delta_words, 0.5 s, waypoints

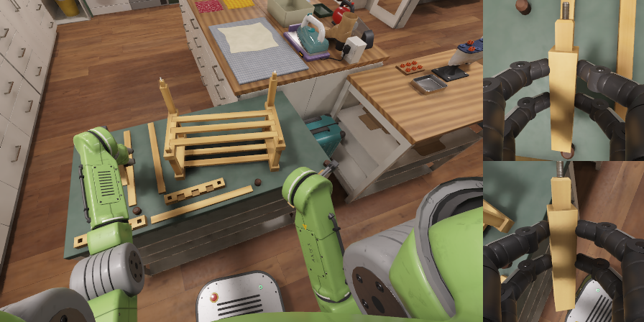R 212 588 296, 33 82 46, 68 13 -72, 18, tips 18 -17 145, 18 17 145, -18 17 145, -18 -18 146. L -437 640 420, -31 87 39, 92 17 35, 18, tips 18 17 146, 18 -17 145, -18 -17 145, -18 17 146. Base. Camera 798, 0 84 55, 100 0 0

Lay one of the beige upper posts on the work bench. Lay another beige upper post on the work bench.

R right 23 down 127 away 122 tipnear 15 cw 14 tipleft 19 close 15t500522490i500470486m500471486r500533483 L left 78 down 88 near 81 tipnear 18 ccw 1 tipright 14 close 15t500478490i500531484m500533482r500468483 B500500500
